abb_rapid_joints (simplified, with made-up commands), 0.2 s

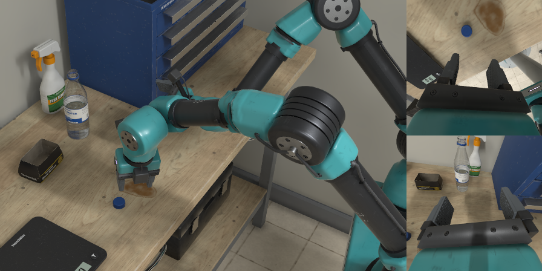R joints -19 41 113 -141 63 -54, 724 -30 181, 96 -20 -20, -14 -94 30, 94. L joints -11 33 94 -18 46 146, 677 201 124, 17 -15 -97, -82 -57 -6, 56. Camera 249 1160 1172, 20 -73 -65, -95 -32 6
T_ROB_R: MoveAbsJ [-19.4,41.1,113.4,-140.7,62.6,-53.8], v10, fine, tool0;
T_ROB_R: g_MoveTo 94.0;
T_ROB_L: MoveAbsJ [-10.7,33.4,94.0,-18.0,46.4,145.6], v10, fine, tool0;
T_ROB_L: g_MoveTo 56.0;

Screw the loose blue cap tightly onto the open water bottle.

T_ROB_R: MoveAbsJ [-17.9,48.1,106.1,-145.7,65.1,-46.3], v300, fine, tool0;
T_ROB_L: MoveAbsJ [-11.1,38.4,92.4,-26.4,45.9,146.1], v300, fine, tool0;
